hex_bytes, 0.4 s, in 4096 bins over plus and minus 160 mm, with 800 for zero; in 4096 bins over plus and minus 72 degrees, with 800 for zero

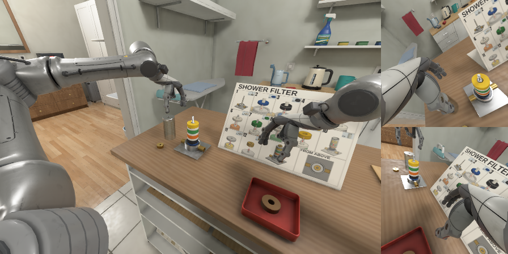R 252 277 375, -26 97 -2, -8 -1 100, 68, tips 12 9 134, 26 92 136, 7 93 136, -11 43 71. L -63 223 606, 9 99 -5, -58 2 -81, 79, tips 11 -3 134, 26 -98 136, 6 -99 136, -11 -44 71. Head 35 28. Camera 1281, 0 47 88, 100 0 0

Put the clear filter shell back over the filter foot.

8008008008008008005928008008008008008008008008008008008005BE7E89438117867FB3C5800800800800800800800800800800800800800800
